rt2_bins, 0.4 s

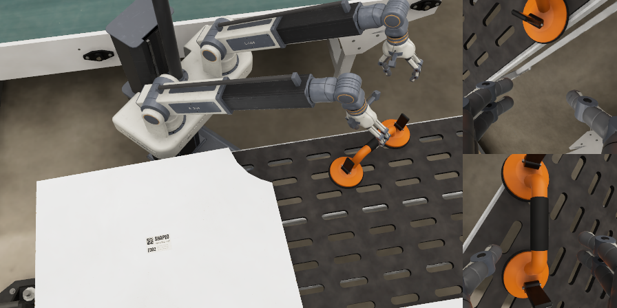R 718 76 150, 40 22 -89, 91 -18 37, 86, tips 0 -52 145, 12 51 147, -12 51 147. L 694 307 182, 37 7 -93, -92 -15 -37, 60, tips 0 39 146, 12 -38 147, -12 -38 147. Camera 789 -685 1332, -28 34 -90, 80 60 -2

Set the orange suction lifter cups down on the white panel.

0 129 135 125 131 121 109 81 128 128 128 128 128 128 128 128 128 128 128 128 128 128 128 134 128 128 128 128 128 128 128 128 128
